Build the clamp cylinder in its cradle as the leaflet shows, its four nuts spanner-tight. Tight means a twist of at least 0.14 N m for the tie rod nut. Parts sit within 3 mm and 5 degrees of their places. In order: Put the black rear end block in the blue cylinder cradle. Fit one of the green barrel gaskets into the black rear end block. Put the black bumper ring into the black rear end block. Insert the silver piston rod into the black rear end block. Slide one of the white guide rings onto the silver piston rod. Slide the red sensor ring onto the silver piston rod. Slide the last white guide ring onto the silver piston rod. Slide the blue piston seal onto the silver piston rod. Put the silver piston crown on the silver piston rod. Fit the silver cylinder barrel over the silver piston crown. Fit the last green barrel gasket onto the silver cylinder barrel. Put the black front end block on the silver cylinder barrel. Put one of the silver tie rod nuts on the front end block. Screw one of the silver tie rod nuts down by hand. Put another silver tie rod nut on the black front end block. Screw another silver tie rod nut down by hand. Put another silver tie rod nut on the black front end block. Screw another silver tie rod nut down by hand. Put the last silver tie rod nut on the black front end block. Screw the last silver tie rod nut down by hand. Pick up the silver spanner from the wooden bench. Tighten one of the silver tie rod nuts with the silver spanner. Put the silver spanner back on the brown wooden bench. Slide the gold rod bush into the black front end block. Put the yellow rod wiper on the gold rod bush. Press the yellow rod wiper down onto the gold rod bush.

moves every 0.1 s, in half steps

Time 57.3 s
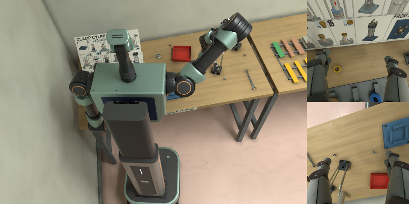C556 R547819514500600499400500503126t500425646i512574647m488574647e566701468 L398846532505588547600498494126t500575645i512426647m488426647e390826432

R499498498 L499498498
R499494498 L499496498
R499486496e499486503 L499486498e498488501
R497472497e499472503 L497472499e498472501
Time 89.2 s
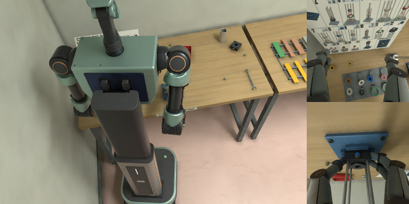C556 R497855502492585551402502481055t500463646i512535646m488535646e494777399 L392805532505588546600498494126t500575645i512426647m488426647e384785432

Rt500509499i500493499m500493499
Rt500508499i500495499m500495499
Rt500507499i500496499m500496499
Rt500506499
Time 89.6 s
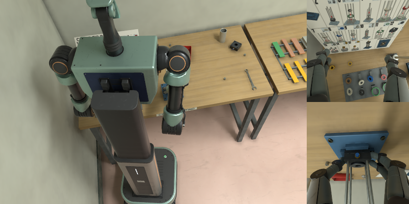C556 R496854502492585551402502481056t500463646i512536646m488536646e494777399 L392805532505588546600498494126t500575645i512426647m488426647e384785432

Ri500496500m500497500
Rt500505499i500497500
R499500498t500504500m500498500
R499498498t500501500i500499500m500499500
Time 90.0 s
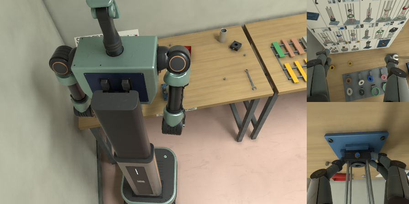C556 R496854502492585551402502481057t500462646i512536646m488536647e494777399 L392805532505588547600498494126t500575645i512426647m488426647e384785432

Rt500499500i500501500m500501500
Rt500498500i500502500m500502500
Rt500497500i500503500m500504500
Rt500496500i500504500m500505500
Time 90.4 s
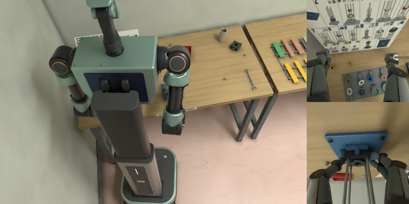C556 R496854502492585552402502481062t500460646i512539647m488538647e494777399 L392805532505588547600498494126t500575645i512426647m488426647e384785432

R499498498t500496500i500504500
Rm500503500
Rt500499499
R501498497t500499499i500502500m500502500
R502494493
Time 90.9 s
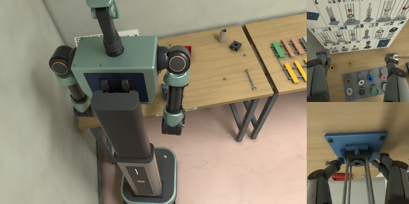C556 R496854502492585551402502481068t500457646i512542647m488542647e494777399 L392805532505588547600498494126t500575645i512426647m488426647e384785432

R502492487t500499500
R504488480
R507486470
R505480460
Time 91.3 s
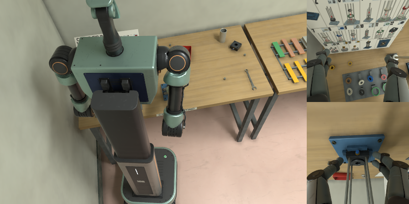C556 R497852498492585551402502481070t500456645i512543647m488543647e495775395 L392805532505588546600498494126t500575645i512426647m488426647e384785432

R505478454
R506472456
R509468459
R510470467
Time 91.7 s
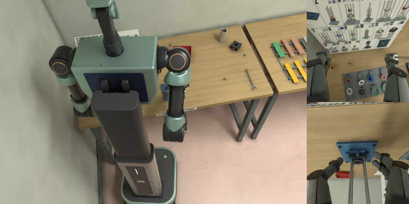C556 R498846489492585552402502481070t500456645i512543647m488543647e496770386 L392805532505588547600498494126t500575645i512426647m488426647e384785432

R510472475
R508478487
R506484492
R502492495
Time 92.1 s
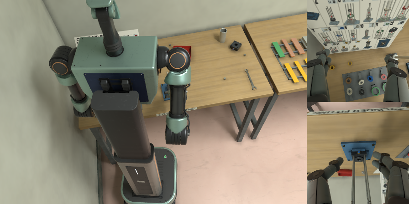C556 R500842486492585552402502481070t500456645i512543647m488543647e498767381 L392805532505588547600498494126t500575645i512426647m488426647e384785432

hold
hold
hold
B497498494
B491495484
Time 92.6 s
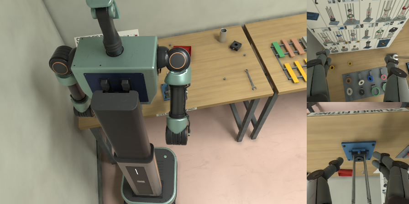C556 R501842485492585551402502482070t500456645i512543647m488543647e498767380 L392805532505588546600498493126t500575645i512426647m488426647e384785432

B483492473
B476489462
B470486452
B465483442
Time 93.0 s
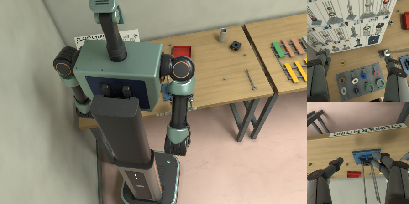C556 R510842469498586552400502492070t500456645i512543647m488543647e497766365 L408805527510588546599498483126t500575645i512426647m488426647e389785428

B460481434
B457480428
B453479423
B452479421
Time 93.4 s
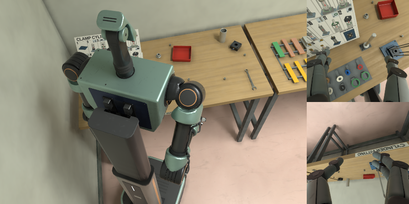C556 R524842440507585552401502510070t500456645i512543647m488543647e492767336 L434805516518588543594498466126t500575645i512426647m488426647e399785421

B451478419
B450478418
B452479421
B455480426
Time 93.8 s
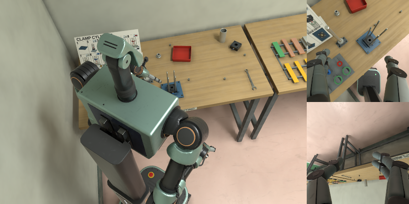C556 R534842393520585548406502535070t500456645i512543647m488543647e478767306 L466805490528588537582498442126t500575645i512426647m488426647e407785409

B457481429
B462483437
B466484444
B473487455
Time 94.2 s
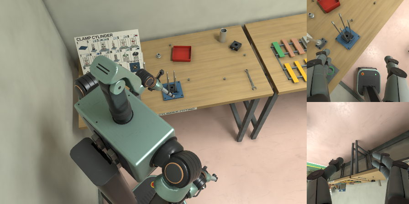C556 R533842359529585544415502553070t500456645i512543647m488543647e461767284 L485805467535588531569498428126t500575645i512426647m488426647e411785399

B480490465
B486493476
B493496488
hold
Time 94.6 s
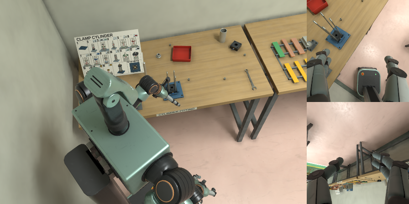C556 R531842346532585541419502559070t500456645i512543647m488543647e453767276 L490805457537588529564498423126t500575645i512426647m488426647e413785395

hold
hold
hold
hold
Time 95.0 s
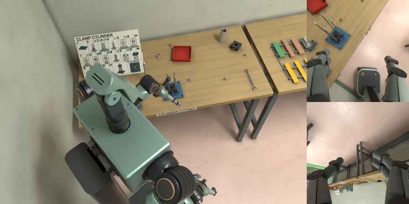C556 R531842346532585541419502559070t500456645i512543647m488543647e453767276 L491805458537588528564498423126t500575645i512426647m488426647e413785395

hold
hold
hold
hold
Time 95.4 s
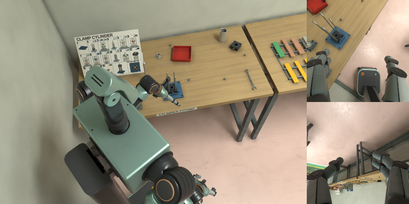C556 R531842346532585541419502559070t500456645i512543647m488543647e453767276 L491805457537588528564498423126t500575645i512426647m488426647e413785395

hold
hold
hold
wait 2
L498500501
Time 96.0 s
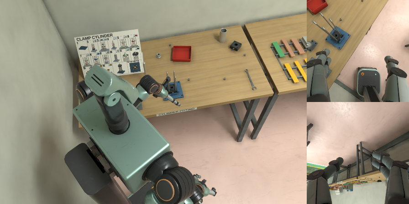C556 R531842346532585541419502559070t500456645i512543647m488543647e453767276 L491805457537588528564498423126t500575645i512426647m488426647e413785395

L492502503498496501500
L487506505496492501500t500496500i500504500m500504500
L477512508494486502500t500495500i500505500m500505500
L470518512491482503500t500494500i500505500m500505500
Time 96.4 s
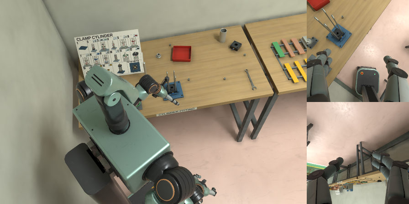C556 R531842346532585541419502559070t500456645i512543647m488543647e453767276 L488806458535589528568497427125t500572646i512430647m488430647e410785397

L462526520489478504500t500496500i500504500m500504500
L457530523487474505500t500493500i500508500m500508500
L451532523485470505500t500492501i500502501m500502501
L450532522485470505500t500487503i500510502m500510502
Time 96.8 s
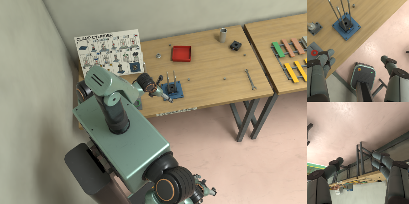C556 R531842346532585541419502559070t500456645i512543647m488543647e454767276 L480813463527593525581493441111t500564646i512436647m488436647e400783408

L450530520487470507500t500498500i500505500m500505500
L450528520486470507500t500494499i500509499m500509499
L450530522485470505500t500496498i500507498m500507498
L454532525485470505500t500494499i500509499m500509499
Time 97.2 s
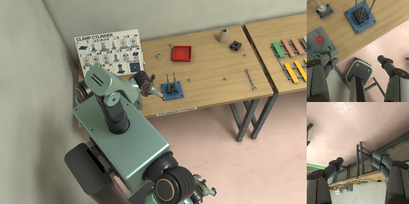C556 R531842346532585541419502559070t500456645i512543647m488543647e453767276 L469819467518596520592491461094t500556646i512445647m488445647e390778419

L452532525485468505500t500494499i500509499m500509499
L451528523487470505500t500493500i500505500m500505500
L451528523485470505500t500493500i500505500m500505500
L453528523486470507500t500493500i500506500m500506500
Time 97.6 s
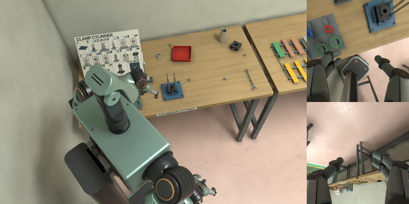C556 R531842346532585541419502559070t500456645i512543647m488543647e454767276 L460825472511598514598492481080t500550646i512452646m488452646e383771429

L453528523486470507500t500493500
L450530522485470505500t500493500i500505500m500505500
L448538522487472505500t500499500i500504500m500504500
L450544522489474504500t500486498i500516499m500516499
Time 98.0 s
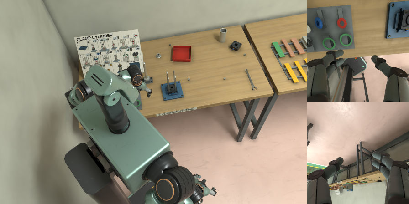C556 R531842346532585541419502559070t500456645i512543647m488543647e453767276 L450832478505600504600495504067t500542646i512458646m488458646e379765435

L455552522491480503500t500494499i500504500m500504500
L463556521494488502500t500480496i500514498m500514498
L472554516t500506501i500494501m500494501
L478546510t500508501
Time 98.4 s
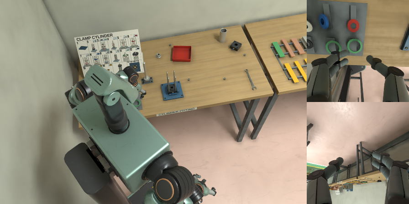C556 R531842346532585541419502559070t500456645i512543647m488543647e453767276 L441845483502600499599498516042t500528644i512470646m488470646e380766435

L486534507
L493522505i500496500m500496500
L496510501
hold
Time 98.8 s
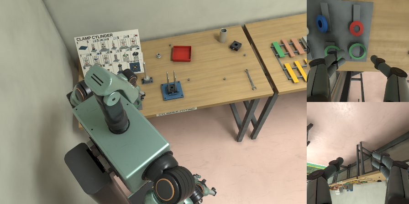C556 R531842346532585541419502559070t500456645i512543647m488543647e453767276 L438851484502600499599498516062t500540645i512461647m488461647e381767434

hold
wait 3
L502496499
hold
hold
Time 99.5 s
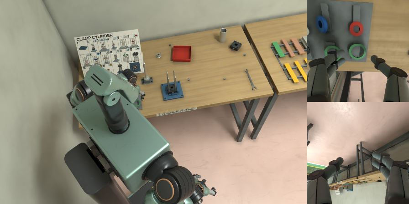C556 R531842346532585541419502559070t500456645i512543647m488543647e453767276 L438851485502600499599498516062t500540645i512461647m488461647e381767434

hold
L499500496t500499500
L499504496
L501510497
L504516499
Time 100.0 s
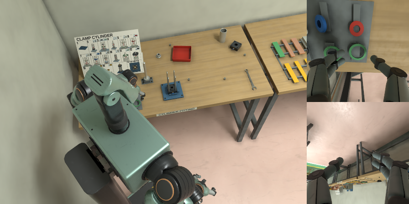C556 R531842346532585541419502559070t500456645i512543647m488543647e453767276 L438852484502600499599498516061t500539645i512461647m488461647e382768434

L504520499
L502522499
L502520499501500502500
L502516499
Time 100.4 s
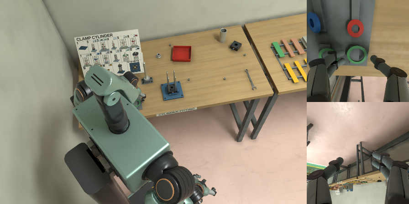C556 R531842346532585541419502559070t500456645i512543647m488543647e453767276 L439857484502600499599499516061t500539645i512461647m488461647e385771432

L502512499
L502508499
hold
L499500498500498500500
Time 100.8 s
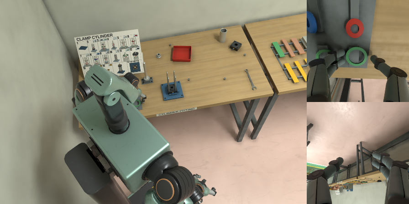C556 R531842346532585541419502559070t500456645i512543647m488543647e453767276 L439859485502600499599499516061t500539645i512461647m488461647e387772432

hold
hold
L497500499
L496500501
Lt500496500i500503500m500503500
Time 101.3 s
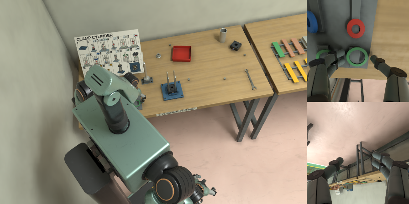C556 R531842346532585541419502559070t500456645i512543647m488543647e453767276 L438859485502600499599499517061t500539645i512461647m488461647e387772432

L498498501t500499500i500502500m500502500
L499498498t500497500i500503500m500503500
Lt500497500i500503500m500503500
Lt500495500i500505500m500505500
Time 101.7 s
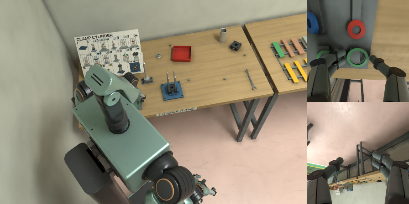C556 R531842346532585541419502559070t500456645i512543647m488543647e453767276 L438859485502600499599499517056t500537645i512464647m488464647e387771432

Lt500495500i500505500m500505500
Lt500496500i500505500m500505500
Lt500497499i500503499m500503499
Lt500496499i500503499m500503499
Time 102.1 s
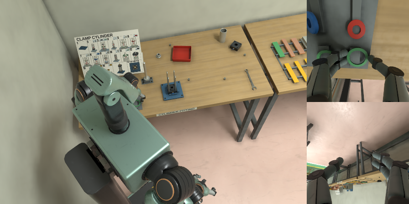C556 R531842346532585541419502559070t500456645i512543647m488543647e453767276 L438859485502600499599499517048t500533645i512468647m488467647e387772432

Lt500495499m500504499
hold
hold
L499488498t500494499i500504500m500505500
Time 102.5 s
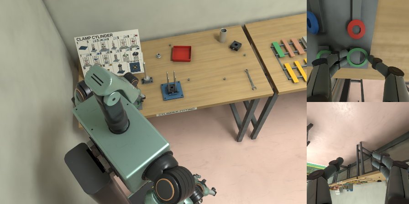C556 R531842346532585541419502559070t500456645i512543647m488543647e453767276 L438859485502600499599499517047t500532645i512469646m488468646e387772432

L500474500t500493499
L500460500
L503450501500502500500i500505499m500506499
L515438505
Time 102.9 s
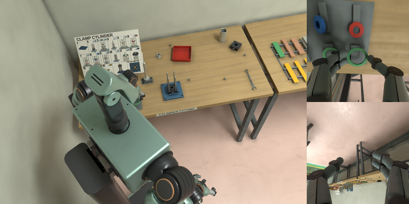C556 R531842346532585541419502559070t500456645i512543647m488543647e453767276 L438852485501600499599499516046t500531645i512469647m488468647e383768434

L529430511
L544432516
L556440521
L561440523
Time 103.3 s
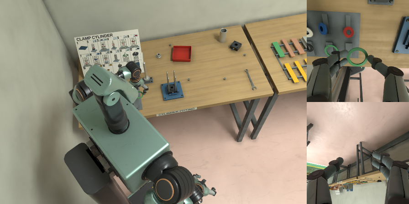C556 R531842346532585541419502559070t500456645i512543647m488543647e453767276 L447838489502600499599498516046t500532645i512469646m488468647e385767439

L561440523
L556440521
L556440521t500504501i500498501m500498501
L497500497i500497501
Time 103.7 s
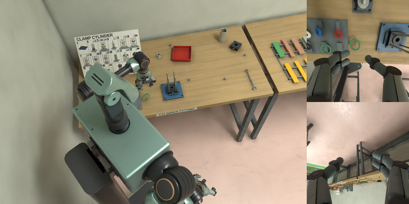C556 R531842346532585541419502559070t500456645i512543647m488543647e453767276 L459826494502600499599499516036t500526644i512473646m488473646e397769444

hold
hold
hold
hold
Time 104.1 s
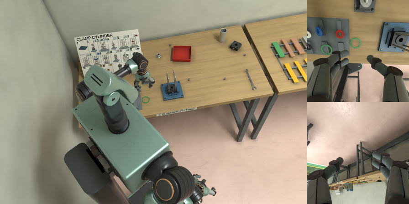C556 R530841346532585541419502559070t500456645i512543647m488543647e453767276 L455829492502600499599498516043t500531645i512470647m488470647e393769442

hold
Lt500504501i500496501m500496501
Lt500514503i500485503m500487502
Lt500532504i500469503m500471503
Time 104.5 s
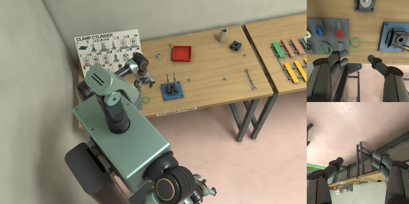C556 R531842346532585541419502559070t500456645i512543647m488543647e453767276 L456829492501600499599499516052t500535647i512466648m488466648e393769442

Lt500538500i500466500m500467500
Li500469497m500469497
hold
Lt500506498m500490498
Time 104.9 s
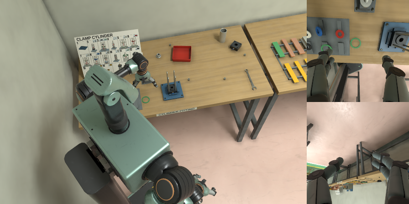C556 R531842346532585541419502559070t500456645i512543647m488543647e453767276 L456829492502600499599499516121t500570648i512431648m488433648e393769442

Lt500505498m500496499
Lt500501499i500501500m500501500
L499500498500502500500t500491499i500510500m500511500
L497504497500508500500t500489500i500512500m500511500
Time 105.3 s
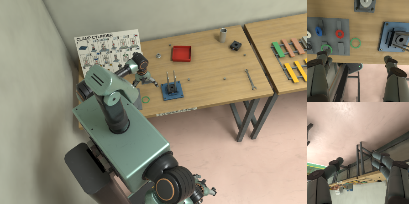C556 R531842346532585541419502559070t500456645i512543647m488543647e453767276 L456829492501600499599499516126t500574646i512427647m488428647e393769442

L497506497500514500500t500489499i500510499m500510499
L497510497500518500500t500492499i500509499m500510499
L497512499500522500500t500493500i500510500m500510500
L498514501502528499500t500494500i500505500m500506500
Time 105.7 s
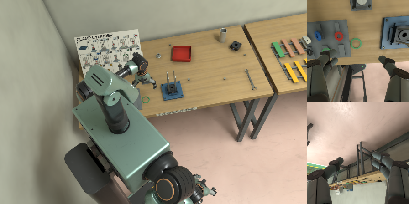C556 R531842346532585541419502559070t500456645i512543647m488543647e453767276 L455832492501600498600499503098t500559646i512443647m488444647e394769442

L500516500502532499500t500494500i500505500m500505500
L497518497500532500500t500493500i500506500m500505500
L499516498500532500500t500493500i500509500m500505500
L499516498500534500500t500492500i500506500m500505500
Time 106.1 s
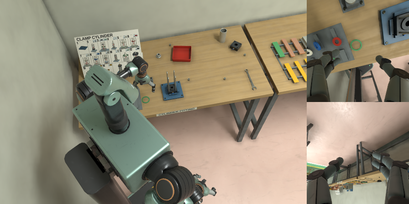C556 R531842346532585541419502559070t500456645i512543647m488543647e453767276 L454836492501600498598499480084t500552646i512450647m488450647e394770440

L499518498500534500500t500492498i500504500m500505500
L497520497500534500500t500493496i500505498m500506497
L499518496500534500500t500494494i500505497
L499518496500532500500t500494493i500506494m500506493
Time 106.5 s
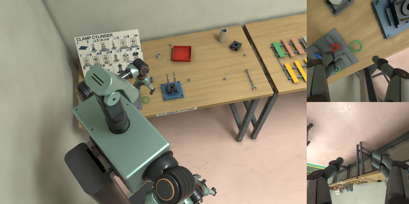C556 R531842346532585541419502559070t500456645i512543647m488543647e453767276 L454840492501600498590499456068t500542642i512457645m488457645e396772439

L499518498502534499500t500495492i500505493m500505493
L497518499502534499500t500496494i500504493m500505493
L497516497500532500500i500504493m500504494
L497516497500532500500t500499501i500500501m500501500
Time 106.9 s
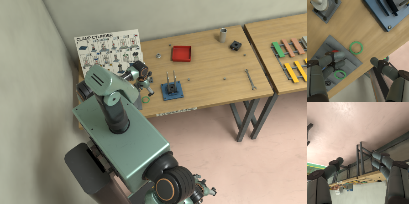C556 R531842346532585541419502559070t500456645i512543647m488543647e453767276 L453844492500600498577498436056t500537634i512463637m488464636e397773438

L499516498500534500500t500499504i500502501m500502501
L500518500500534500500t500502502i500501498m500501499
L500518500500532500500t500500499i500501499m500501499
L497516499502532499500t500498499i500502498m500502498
